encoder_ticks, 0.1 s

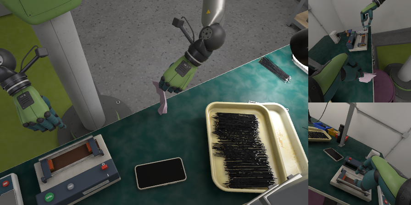R joints 33 66 -73 144 -5 -75 101, 398 -197 176, 30 18 -93, 94 -22 26, 9, tips 13 26 124, 21 55 126, 6 45 63, -10 43 56, -22 42 51. L joints 96 41 -127 90 -32 45 120, 477 137 158, -33 -8 -94, -21 98 -1, 0, tips 14 -40 126, 18 -53 126, 6 -45 63, -10 -43 56, -22 -42 51. Camera 796 -202 783, -39 37 -85, 66 75 2
2425,2803,1220,3686,1993,1192,3197,9,13,26,124,21,55,126,6,45,63,-10,43,56,-22,42,51,3146,2517,607,3073,1678,2560,3419,0,14,-40,126,18,-53,126,6,-45,63,-10,-43,56,-22,-42,51

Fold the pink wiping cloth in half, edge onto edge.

2425,2803,1220,3686,1993,1191,3197,9,13,27,124,21,55,126,6,45,63,-11,43,56,-22,42,51,3167,2560,579,3143,1659,2465,3497,0,17,-56,121,19,-39,121,6,-44,63,-11,-43,56,-21,-41,51
